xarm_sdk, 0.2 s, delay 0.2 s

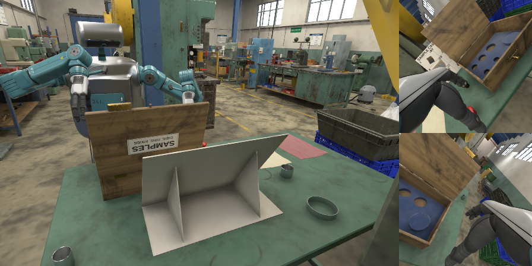R 512 3 250, 0 0 -100, 100 0 0, 96, tips 15 -12 123, 21 106 124, 4 106 125. L 378 410 154, 0 0 -100, -100 0 0, 96, tips 15 12 123, 21 -106 124, 4 -106 125. Base. Camera 1360 264 502, -90 19 -38, 20 98 2
right.set_servo_cartesian([512.3, 3.0, 250.3, 179.9, 0.0, 90.0])
right.set_gripper_position(850)
right.move_thumb(15.0, -11.9, 123.1)
right.move_index(21.2, 105.6, 124.3)
right.move_middle(4.0, 106.1, 125.3)
left.set_servo_cartesian([378.4, 409.7, 153.5, -179.9, 0.0, -90.0])
left.set_gripper_position(850)
left.move_thumb(15.1, 12.0, 123.1)
left.move_index(21.2, -105.7, 124.2)
left.move_middle(4.0, -106.2, 125.3)
base.move(0.0, 0.0, 0.0)

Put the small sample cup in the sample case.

right.set_servo_cartesian([513.6, 3.6, 249.4, 180.0, 0.0, 90.0])
left.set_servo_cartesian([379.7, 410.2, 152.7, -180.0, 0.0, -90.0])
base.move(43.0, 5.7, 8.7)
